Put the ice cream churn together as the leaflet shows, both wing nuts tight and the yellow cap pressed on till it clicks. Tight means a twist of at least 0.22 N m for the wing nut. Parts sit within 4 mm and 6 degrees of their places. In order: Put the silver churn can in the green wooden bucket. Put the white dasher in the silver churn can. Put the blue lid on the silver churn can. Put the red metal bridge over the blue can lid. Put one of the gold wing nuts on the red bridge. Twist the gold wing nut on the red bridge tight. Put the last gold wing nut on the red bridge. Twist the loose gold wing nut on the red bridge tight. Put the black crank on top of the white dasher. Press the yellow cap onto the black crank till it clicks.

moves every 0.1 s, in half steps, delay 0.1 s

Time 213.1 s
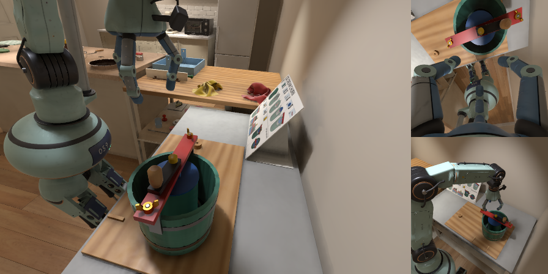C534 R473532338501600500411501455078t500452647i540523646m460524647e406453392

hold
hold
hold
hold
hold
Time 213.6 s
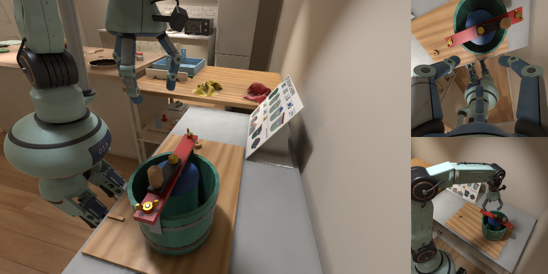C534 R473532338500600500411500455079t500452647i541524646m459524647e406454392

hold
hold
hold
hold
hold
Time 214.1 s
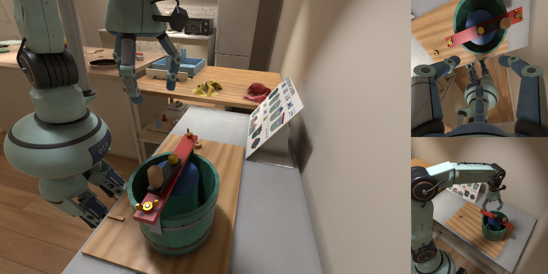C534 R473532338500600500411500455079t500452647i541524646m459524647e406454392

done
